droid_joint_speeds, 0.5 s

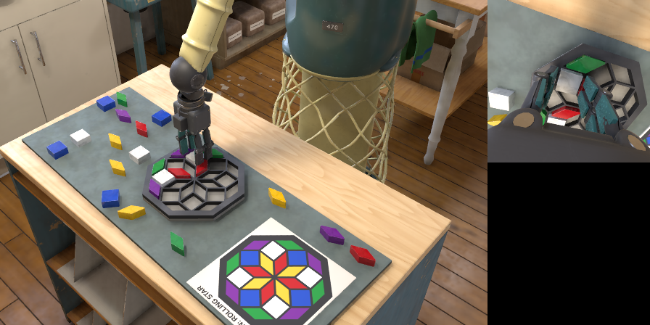R joints 139 -12 -12 117 39 -29 -10, 650 -248 62, 0 1 -100, 45 89 0, 48. Torso joints 656. Base. Camera 1649 229 987, -71 -25 -66, -32 95 -1

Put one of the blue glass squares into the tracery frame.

[0.06, 0.08, -0.07, 0.06, -0.06, -0.01, -0.07, 0.51, 0.000, 0.000, 0.000, 0.000]
